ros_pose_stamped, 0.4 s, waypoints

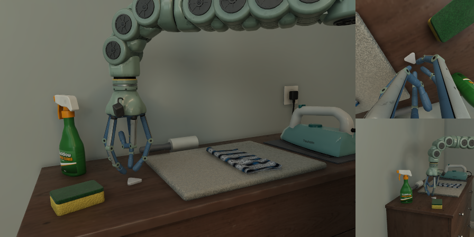R 551 405 35, 5 1 -100, 97 25 5, 42, tips 0 36 104, 15 -5 192, 13 19 191, -13 18 191, -15 -5 192. Camera -73 522 241, 92 -38 -13, -39 -92 -4
pose: {position: {x: 0.5514, y: 0.4046, z: 0.0352}, orientation: {x: 0.612, y: 0.790, z: 0.021, w: 0.017}}
gripper: {position: 0.0423}
thumb: {thumb_x: 0.0000, thumb_y: 0.0363, thumb_z: 0.1037}
index: {index_x: 0.0148, index_y: -0.0048, index_z: 0.1917}
middle: {middle_x: 0.0135, middle_y: 0.0185, middle_z: 0.1913}
ring: {ring_x: -0.0134, ring_y: 0.0185, ring_z: 0.1913}
little: {little_x: -0.0148, little_y: -0.0048, little_z: 0.1918}

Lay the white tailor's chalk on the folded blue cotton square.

pose: {position: {x: 0.5398, y: 0.4004, z: 0.0356}, orientation: {x: 0.609, y: 0.793, z: 0.005, w: 0.005}}
gripper: {position: 0.0287}
thumb: {thumb_x: 0.0000, thumb_y: -0.0200, thumb_z: 0.1893}
index: {index_x: 0.0264, index_y: -0.0087, index_z: 0.1917}
middle: {middle_x: 0.0164, middle_y: 0.0227, middle_z: 0.1914}
ring: {ring_x: -0.0160, ring_y: 0.0224, ring_z: 0.1913}
little: {little_x: -0.0263, little_y: -0.0087, little_z: 0.1918}
